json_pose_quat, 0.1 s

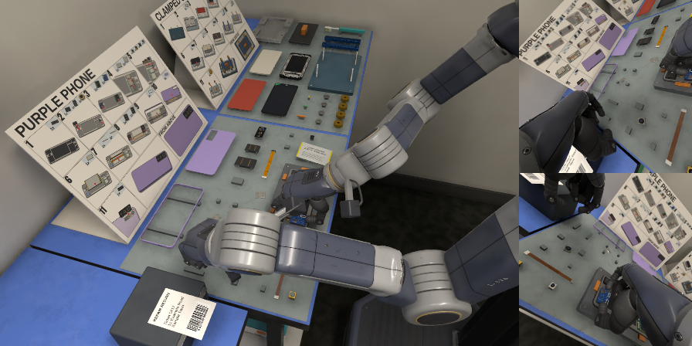R 429 65 24, 4 0 -100, 100 2 4, 15, tips 17 26 107, 18 66 108, 6 45 64, -10 41 58, -21 41 52. L 530 232 67, 1 0 -100, -84 54 0, 15, tips 17 -26 106, 17 -68 108, 7 -44 74, -10 -40 66, -22 -39 59. Base. Camera 346 537 636, 23 -67 -71, -95 -30 -3
{"right": {"position": [0.429, 0.065, 0.024], "rotation": [0.017, 0.701, 0.713, 0.014], "gripper": 0.015, "thumb": [0.017, 0.026, 0.107], "index": [0.018, 0.066, 0.108], "middle": [0.006, 0.045, 0.064], "ring": [-0.010, 0.041, 0.058], "little": [-0.021, 0.041, 0.052]}, "left": {"position": [0.530, 0.232, 0.067], "rotation": [0.003, -0.479, 0.878, 0.000], "gripper": 0.015, "thumb": [0.017, -0.026, 0.106], "index": [0.017, -0.068, 0.108], "middle": [0.007, -0.044, 0.074], "ring": [-0.010, -0.040, 0.066], "little": [-0.022, -0.039, 0.059]}, "base": [0.000, 0.000, 0.000]}

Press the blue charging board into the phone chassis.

{"right": {"position": [0.430, 0.064, 0.024], "rotation": [0.018, 0.701, 0.713, 0.017], "gripper": 0.000, "thumb": [0.017, 0.030, 0.105], "index": [0.019, 0.061, 0.106], "ring": [-0.011, 0.042, 0.057]}, "left": {"position": [0.530, 0.231, 0.067], "little": [-0.021, -0.039, 0.059]}}
